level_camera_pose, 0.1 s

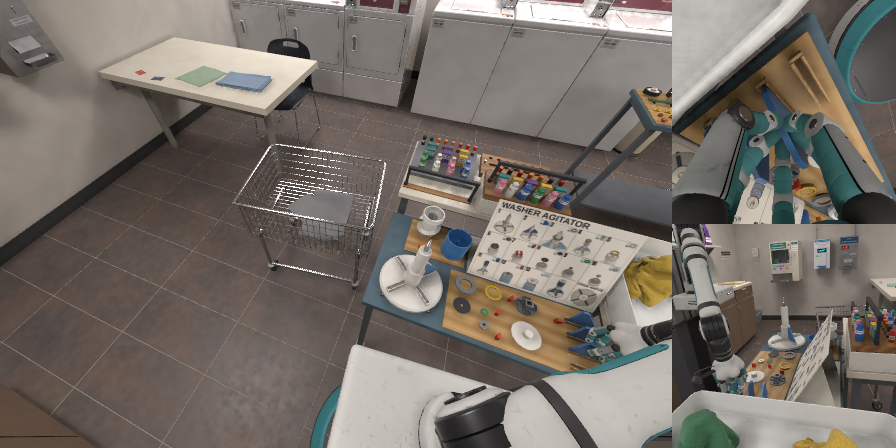R 773 855 194, -14 99 5, -92 -15 37, 14, tips 0 -15 145, 10 -2 147, 10 11 145, -10 11 145, -10 -2 147. Base. Camera 1645, 0 79 62, 100 0 0
R693714299486599505408485537014t500500500i500500500m500500500r500500500l500500500 B500500500

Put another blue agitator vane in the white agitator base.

R693710298486599505408485537000t500504498i488504492m493492494r507493494l513504491
